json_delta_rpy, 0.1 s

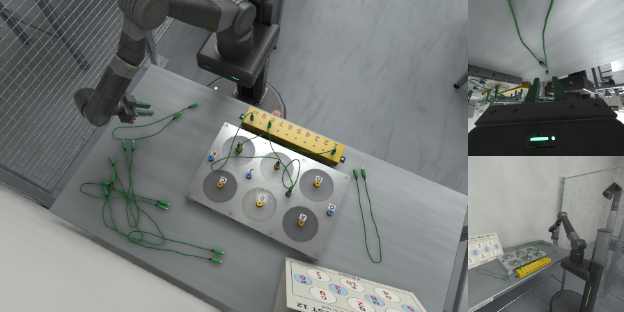R 484 -146 101, -55 46 -70, -61 -79 -4, 25. Base. Camera 909 418 1195, -34 -17 -93, -44 90 0

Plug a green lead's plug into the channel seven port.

{"arm": {"position": {"x": -4.5, "y": 4.5, "z": -2.1}, "rotation": {"roll": -0.2, "pitch": 1.0, "yaw": 0.1}}}
